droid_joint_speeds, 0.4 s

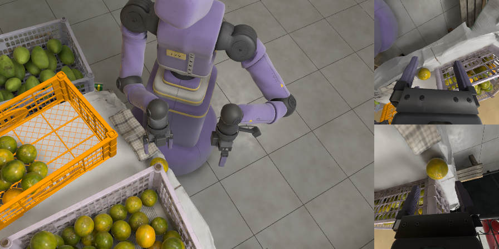R joints 37 2 -37 113 14 -114 14, 372 0 118, 22 13 -97, -51 86 0, 68. L joints 40 53 -29 134 51 -107 -24, 351 199 159, 25 6 -97, 93 25 26, 68. Torso joints 129. Camera 935 90 1331, -49 -1 -87, -24 96 12

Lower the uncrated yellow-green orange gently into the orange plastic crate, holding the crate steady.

[-0.07, 0.02, -0.06, -0.28, -0.06, 0.34, -0.04, 0.00, 0.00, 0.00, 0.00, 0.00, 0.00, 0.00, 0.00, 0.00, 0.000]
